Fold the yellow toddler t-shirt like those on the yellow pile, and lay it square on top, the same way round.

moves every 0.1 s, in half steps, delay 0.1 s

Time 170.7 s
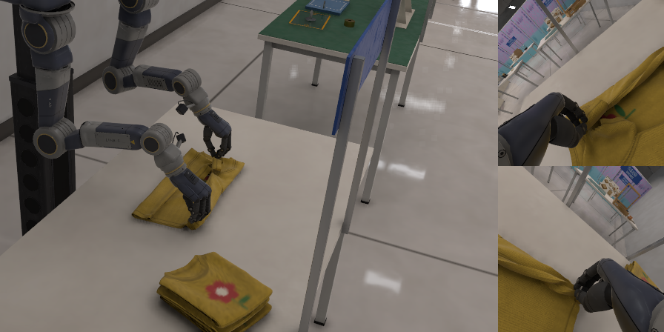C530 R492751616500600500595500470000t516545622i522555626m504553624r488549622l472551609e393717642 L501745691500600500404500529000t516455621i522443625m504446624r488449622l472447609e418715748

hold
R496500500 L495502503
R492500502 L490504503
R488500503 L488506503
R488502503 L487508504
R488502503 L483510506
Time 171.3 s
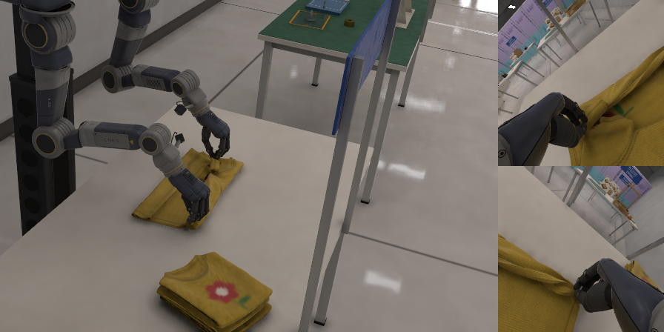C530 R490751616500600500595500470000t516545622i522555626m504553624r488549622l472551609e391717643 L499747691500600500404500529000t516455621i522443625m504446624r488449622l472447609e416714749

R488504503 L483510506
R488504503 L487510504
R488504503 L487510504
R490504503 L488510503
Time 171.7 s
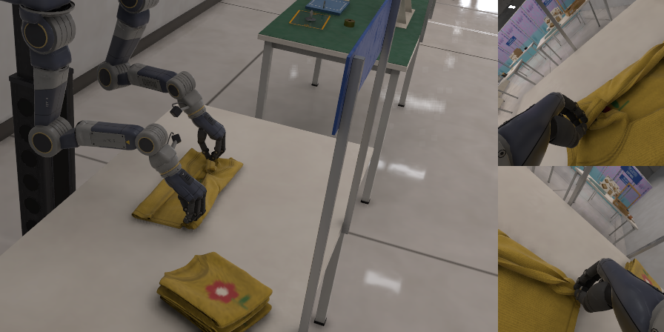C530 R488752617500600500595500470000t516545622i522555626m504553624r488549622l472551609e389717644 L496749692500600500404500529000t516455621i522443625m504446624r488449622l472447609e412713751

R493504503 L492506502
R496502502 L495504503
hold
hold
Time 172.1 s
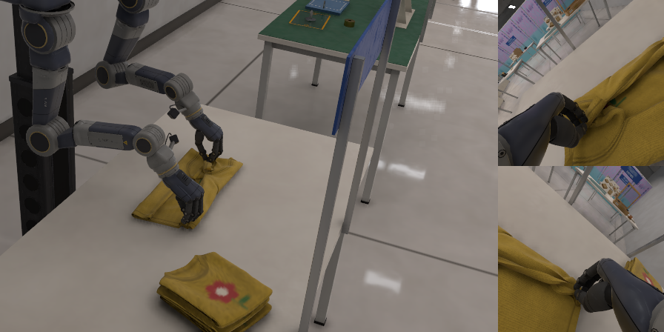C530 R487753617500600500595500470000t516545622i522555626m504553624r488549622l472551609e388717644 L495751693500600500404500529000t516455621i522443625m504446624r488449622l472447609e411713752

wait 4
L496498500
L492500502
L490500503
R498498501 L492500502
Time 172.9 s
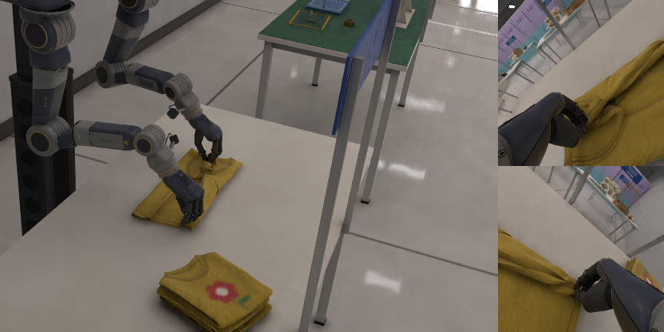C530 R487753617500600500595500470000t516545622i522555626m504553624r488549622l472551609e388717644 L494751693500600500404500529000t516455621i522443625m504446624r488449622l472447609e410712752

hold
L496500502
hold
hold
hold
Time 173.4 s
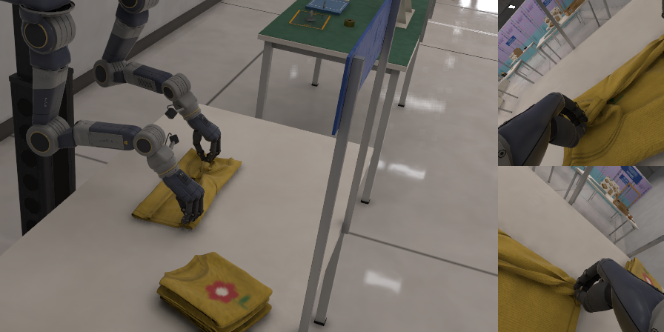C530 R487753617500600500595500470000t516545622i522555626m504553624r488549622l472551609e388717644 L493751693500600500404500529000t516455621i522443625m504446624r488449622l472447609e410712752

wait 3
R494498501t502518491i498486494m500496498r500502500l500502500 L495500503t502485493i498513495m501503498r500498500l500498500
R490498503t500504498i498497498m500504500r499509501l497509501 L490498503t501500499i498501498m500494500r499490501l500492501
R490498503t499485502i499511500m500513501r500517501l499518501 L488498503t500520503i499487500m500486501r500479501l499482501
R490498503t499476503i499516500m500515501r500520500l500520500 L488498503t499528503i499481500m500481501r500477500l499479500
R492498502t500474502i500517500m500516501r501514499 L490500503t499528503i500481501m500484501l501484499
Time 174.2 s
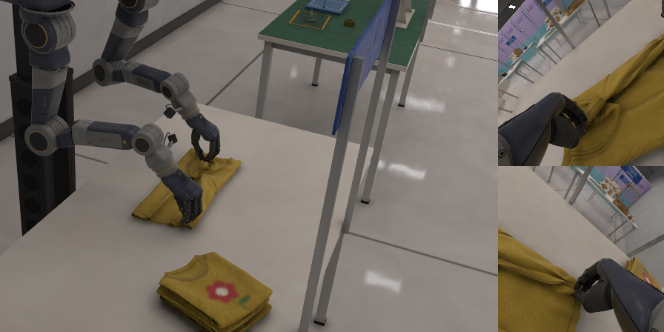C530 R485752618500600500595500470005t515540623i521560625m504560625r487561622l470563610e386717645 L491751694500600500404500529011t516463622i521437624m504437624r487435623l471435611e408712753

R494498501t500486501i500509500m500509500r500509499l502508499 L494500501t499515501i500491500m500490500l501491499
R496496502 L496498500t500505500i500498500l501496499
R496494502l501502500 L496494502m500498500
R498490501t500501500 L496490502
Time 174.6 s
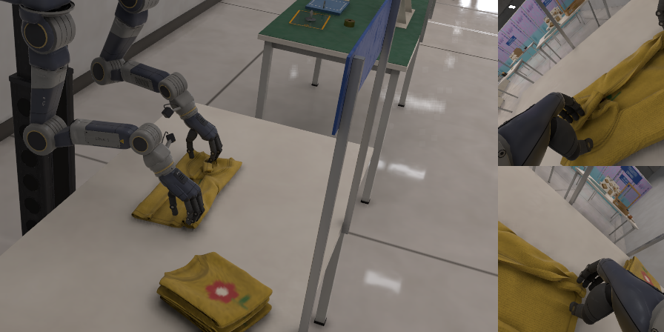C530 R484752618500600500595500470037t515520625i521573625m504572625r487573621l472574609e386717645 L490750694500600500404500529045t515483624i521424625m504424625r487423622l472422609e408711754

R498484501 L496484502
R498480501 L496480500
R498480501 L497480499
R498486501 L500486500
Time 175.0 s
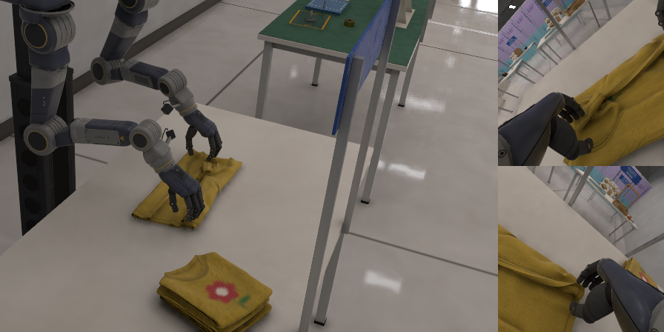C530 R484749618500600500595500470036t515521624i521573625m504572625r487573621l473575609e387717644 L490747694500600500404500529045t515483624i521424625m504424625r487423622l472421609e408711754

R498494501
hold
hold
R509502505502500504500 L499502494499500494500t500504500i500495500m500495500r500495500l500496500
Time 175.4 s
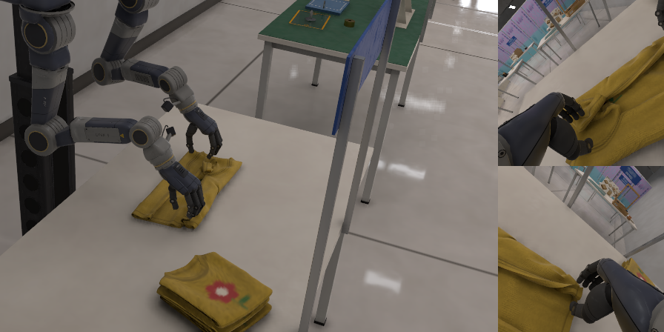C530 R484747618500600500595500470036t515521624i521573625m504572625r487573621l473575609e387717644 L490746694500600500404500529045t515483624i521424625m504424625r487423622l472421609e408712754

R521504506503500505500 L502502486497500488500t500507500i500492500m500492500r500492500l500492500
R520504504502500508500 L502502481496500487500e489496501
R515504504502500508500 L502502481496500487500
R508506503501500506500 L502504486496500487500
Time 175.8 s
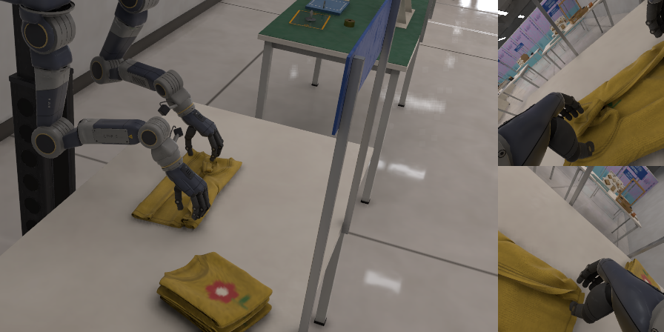C530 R488749619495600502595506470036t515521624i521573625m504572625r487573621l473575609e393717642 L491747690509600497405509529058t515490624i521416625m504416625r487416622l472414609e406711754

R501508502501500506500 L500504487496500487500
R499510503502500508500 L498504487496500487500
R499510503503500507500 L498504487496500487500
R498508501503500505500 L500508491498500487500
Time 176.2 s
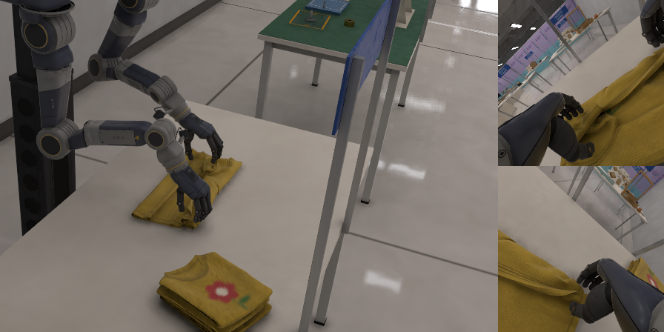C530 R489751619489599503595511470036t515521624i521573625m504572625r487573621l473575609e396717641 L492748687519598494406520529059t515490624i521416625m504416625r487415622l472413609e404710756

R497506499500500504500 L500508491497500488500
R492504502 L501508493497500488500
R485502505 L501508493497500488500
R480500505 L499510494497500488500
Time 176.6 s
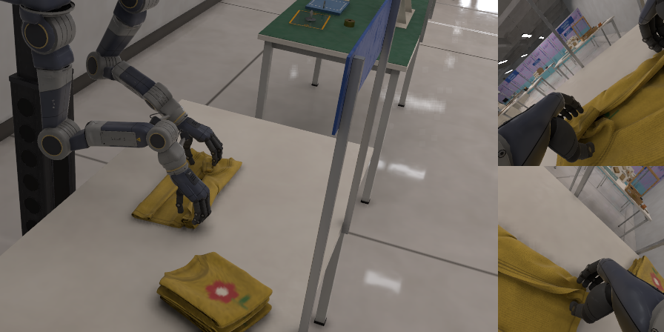C530 R487752620487599504594513470036t515521624i521573625m504572625r487573621l473575609e395717641 L493750685527596492408529528059t515490624i521416625m504416625r487415622l472413609e403709756

R476502505 L498508496497500490500
R474502506 L500508496497500490500
R477500507 L502504495497500488500
R481502507 L505502496
